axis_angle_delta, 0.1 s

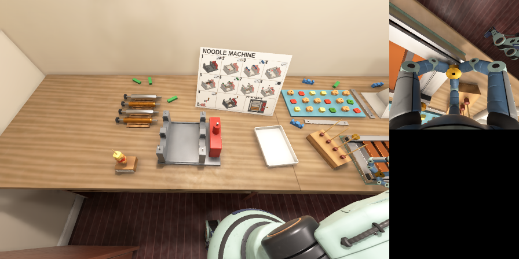R 234 -529 44, 0 0 -100, -7 100 0, 21, tips 0 -20 131, 16 9 131, -15 9 130. Base. Head 0 57. Camera 37 210 696, 54 0 -84, 0 -100 0

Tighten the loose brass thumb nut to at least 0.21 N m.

position: 0.0 0.0 0.2; rotation: -0.02 0.00 -1.00 24.2; gripper: 0.6; thumb: 0.0 1.3 -0.8; index: -1.9 -1.1 -1.6; middle: 1.6 -1.1 -1.3
base: 0.0 0.0 0.0
